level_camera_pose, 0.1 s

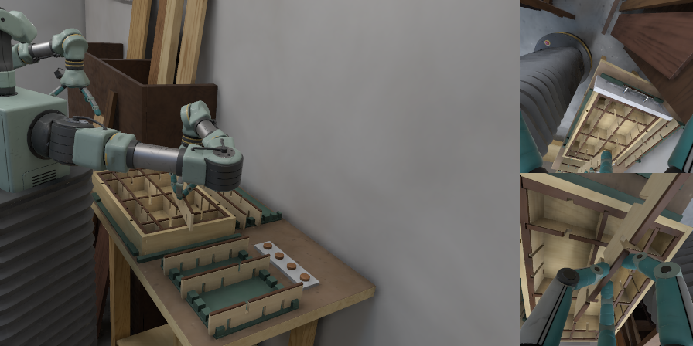R -170 572 1234, -10 99 -5, -93 -11 -36, 23, tips 0 -4 145, 23 15 146, -23 15 147. L -615 450 1577, 0 100 0, 0 0 100, 142, tips 0 109 127, 95 -55 129, -95 -55 129. Base. Camera 715, 4 37 93, 99 -11 0
R457643559490599495407489464023t500500500i500500500m500500500 L346613644500600500500500600142t500500500i500500500m500500500 B500500500

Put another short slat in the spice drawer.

R456643561490599497402489481019t500513492i498488497m502488497 Li501499499m499499499
